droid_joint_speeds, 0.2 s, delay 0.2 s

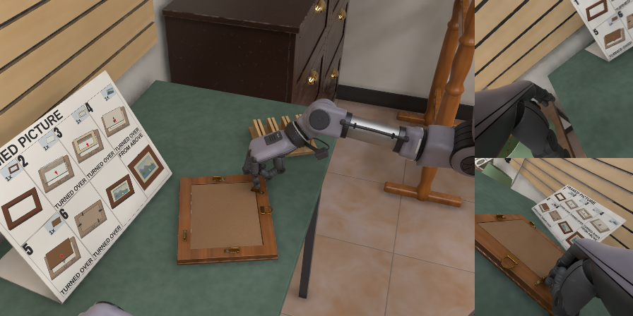R joints -1 10 98 39 -52 -37, 504 -248 881, 22 13 -97, 84 48 26, 0, tips 21 44 80, 20 46 124, 5 43 75, -11 40 66, -27 38 60. L joints 22 23 85 23 -70 -2, 593 425 989, 0 0 -100, -100 0 0, 96, tips 15 12 123, 26 -105 124, 5 -106 125, -16 -106 122, -40 -102 103. Torso joints 582. Camera 247 604 1667, 26 -74 -62, -94 -33 -1

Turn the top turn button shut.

[0.03, -0.05, -0.03, -0.04, -0.01, -0.01, 1.00, 0.000, 0.000, 0.000, 0.000, -0.005, 0.000, 0.000, 0.000, 0.000, 0.000, 0.000, 0.000, 0.000, 0.000, 0.000, 0.00, 0.00, 0.00, 0.00, 0.00, 0.00, 0.00, 0.000, 0.000, 0.000, 0.000, 0.000, 0.000, 0.000, 0.000, 0.000, 0.000, 0.000, 0.000, 0.000, 0.000, 0.000, 0.000]
